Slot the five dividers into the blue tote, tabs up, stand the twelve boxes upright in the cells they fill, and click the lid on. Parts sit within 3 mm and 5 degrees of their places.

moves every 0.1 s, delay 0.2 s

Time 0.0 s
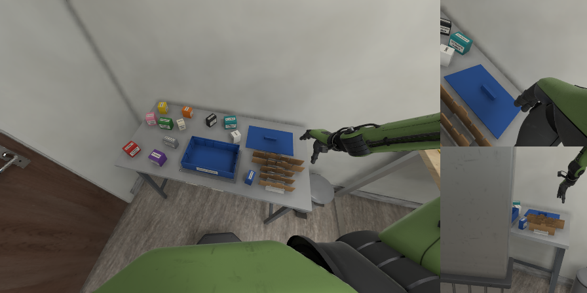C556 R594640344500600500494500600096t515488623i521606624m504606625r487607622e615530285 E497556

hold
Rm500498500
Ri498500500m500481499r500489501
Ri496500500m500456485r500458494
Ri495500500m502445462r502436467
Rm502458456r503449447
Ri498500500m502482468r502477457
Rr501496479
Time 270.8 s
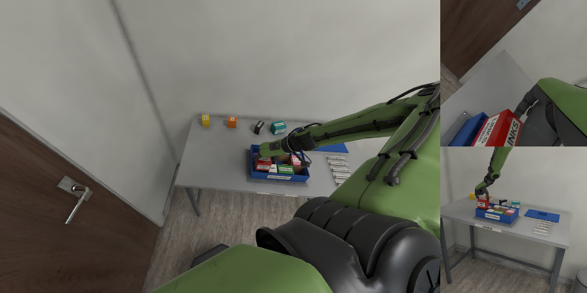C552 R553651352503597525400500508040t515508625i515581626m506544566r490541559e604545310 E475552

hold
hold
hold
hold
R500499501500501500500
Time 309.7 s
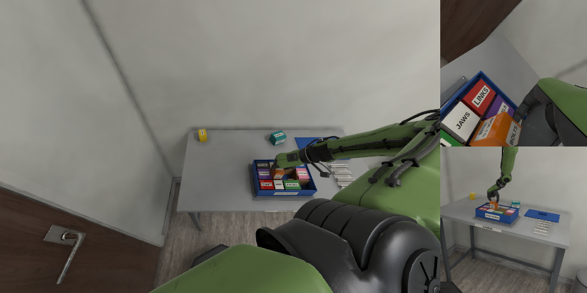C552 R572662346501597525400500502022t514521625i515572626m506544566r490542559e610553301 E475552

R500505500
R500506500
R500505500
R499505500
R499505500
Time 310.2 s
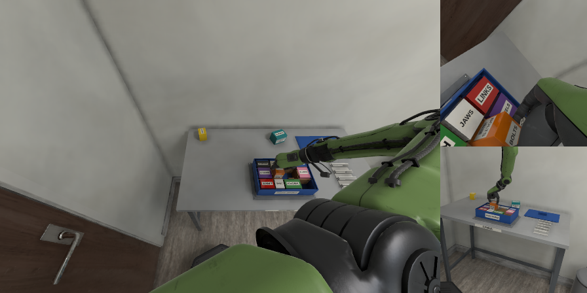C552 R572662347501597525400500502022t515521625i515572626m506544566r490542559e610553301 E475552

R499506500
R500505500
R500505500
R500505499
R500505499
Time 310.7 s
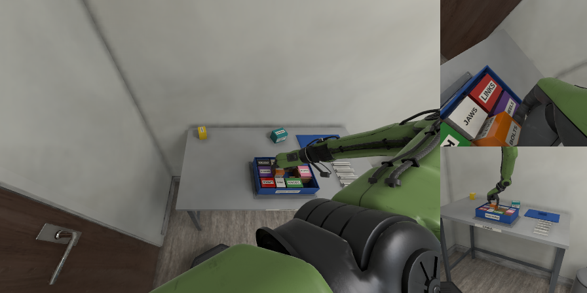C552 R572662347501597525400500502022t515521625i515572626m506544566r490542559e610553301 E475552

R500504500
R500504500
R499504500
R499503500
R499503500
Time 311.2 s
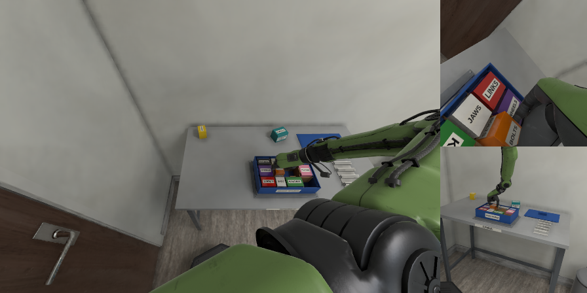C552 R572662347501597525400500502022t515521625i515572626m506544566r490542559e610553301 E475552

R500502500
R500503500
hold
R500502500
R500500500
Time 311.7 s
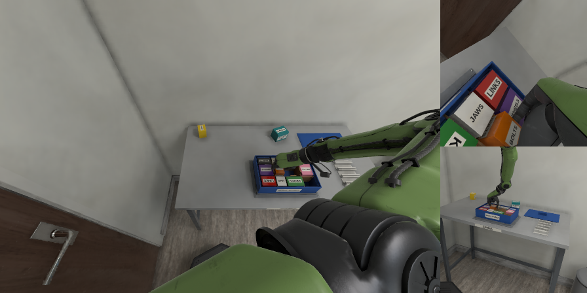C552 R572662347501597525400500502022t515521625i515572626m506544566r490542559e610553301 E475552

hold
hold
hold
hold
Rt500505499i501495499
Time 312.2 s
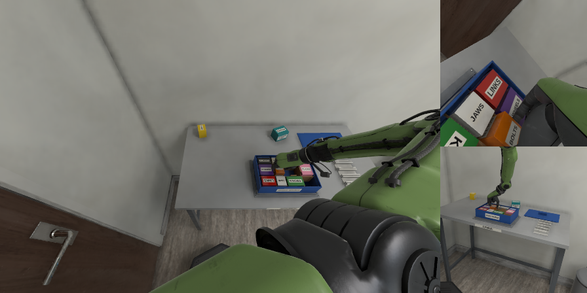C552 R572662347501597525400500502023t515520625i515572625m506544566r490542559e610553301 E475552

Rt500502500i500498500
Rt500499500i500501500
Rt500498500i500502500
Rt500497500i500504500
Rt500496500i500505500
Ri500506500m500500503r500499503
Rm500500505r500499505
Ri501503500m500500506r500499505
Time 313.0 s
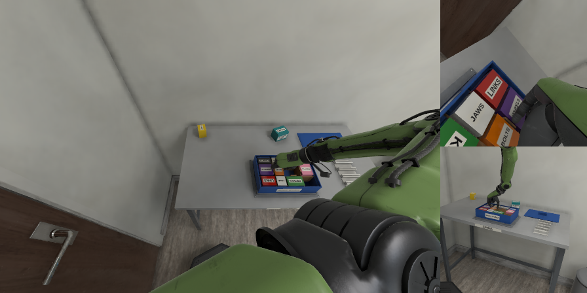C552 R572662347501597525400500502030t515516625i514577626m506544567r490542560e610553301 E475552

Ri501500500m500500505r500499504
Rt500501500
Ri500499500
Ri500499500
Ri500498500
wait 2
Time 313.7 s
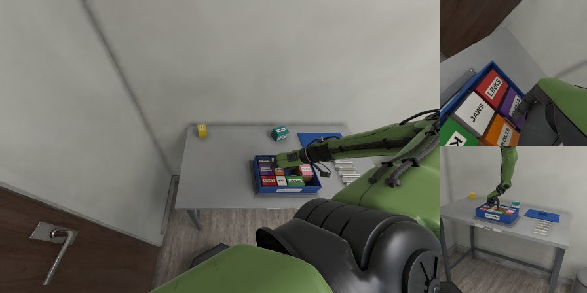C552 R572662347501597525400500502030t515516625i515578625m506544574r490540566e610553301 E475552

R500495500e500495500
R500487500e500487500
R500479500e500480500
R499476499i500501500e500477500
R499477499e500477500
R500484499e500484500
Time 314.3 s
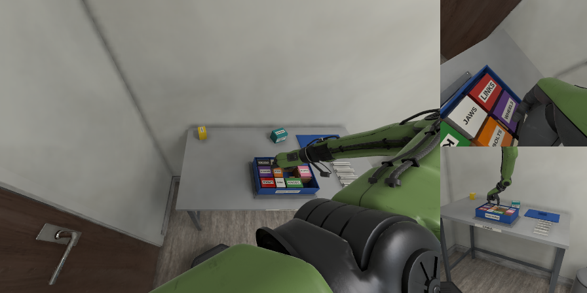C552 R572661347501597525400500502030t515516625i515577625m506544574r490540566e610554301 E475552

hold
hold
hold
hold
hold
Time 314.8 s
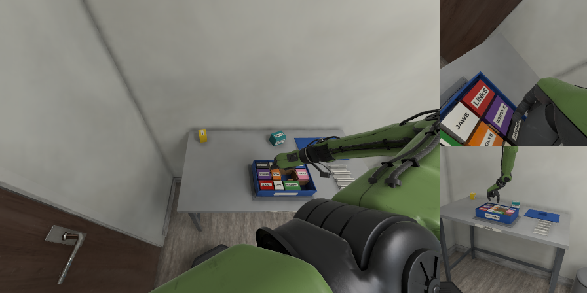C552 R572662346501597525400500502030t515516625i515578625m506544574r490540566e610553301 E475552

R502500503500506501500t500494500i500505500
R505501507500513503500t500486500i500514500
R509502511501521505500t500481500i500519500
R511502515501526506500
R511503518502529507500
R510502520502529508500
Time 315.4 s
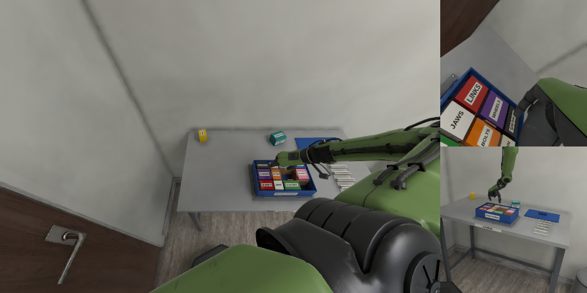C552 R574662349501597525402496518049t515504625i515591626m506544574r490540566e613556297 E475552

R510502522502529509500
R510501523502529510500
R510501524503528511500
R510501526503528511500
R509501526503528512500
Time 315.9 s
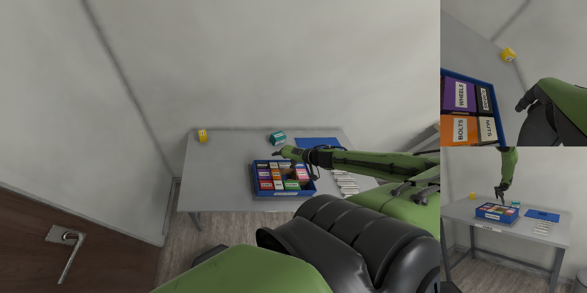C552 R579663359500596527425482564060t515496625i515598625m506544574r490540566e616569285 E475552

R509502527503527512500
R509502527503527513500
R509503528503527513500
R509503528503527514500
R508503529502527514500
